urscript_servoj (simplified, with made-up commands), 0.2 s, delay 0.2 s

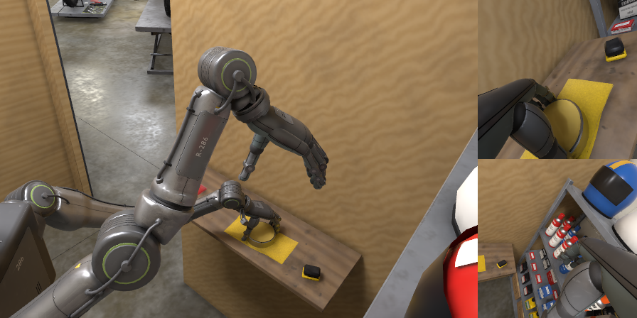R joints 123 10 34 14 -115 24, 710 15 630, 0 0 -100, 100 0 0, 114, tips 18 -13 147, 25 124 148, 5 125 149, -15 125 145, -33 123 122. L joints 40 29 87 15 -88 21, 790 411 25, 5 1 -100, -97 -25 -5, 110, tips 16 13 147, 25 -116 149, 4 -115 149, -15 -108 145, -33 -108 129. Torso joints 913. Camera 550 -547 1081, 11 80 -59, 99 -10 6
right: servoj([2.1392, 0.1661, 0.5862, 0.2455, -2.0118, 0.4275])
right: rq_move(0)
right: set_thumb([0.018, -0.013, 0.147])
right: set_index([0.025, 0.124, 0.148])
right: set_middle([0.005, 0.125, 0.149])
right: set_ring([-0.015, 0.125, 0.145])
right: set_little([-0.033, 0.123, 0.122])
left: servoj([0.6978, 0.4995, 1.5127, 0.2699, -1.5359, 0.3748])
left: rq_move(8)
left: set_thumb([0.016, 0.013, 0.147])
left: set_index([0.025, -0.116, 0.149])
left: set_middle([0.004, -0.115, 0.149])
left: set_ring([-0.015, -0.108, 0.145])
left: set_little([-0.033, -0.108, 0.129])
set_torso([0.913])

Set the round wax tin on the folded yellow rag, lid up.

right: servoj([2.1395, 0.1660, 0.5851, 0.2455, -2.0111, 0.4274])
left: servoj([0.6963, 0.4993, 1.5137, 0.2684, -1.5332, 0.3750])
left: rq_move(0)
left: set_thumb([0.016, 0.021, 0.142])
left: set_index([0.025, -0.120, 0.150])
left: set_middle([0.004, -0.125, 0.149])
left: set_ring([-0.015, -0.117, 0.145])
left: set_little([-0.032, -0.115, 0.127])
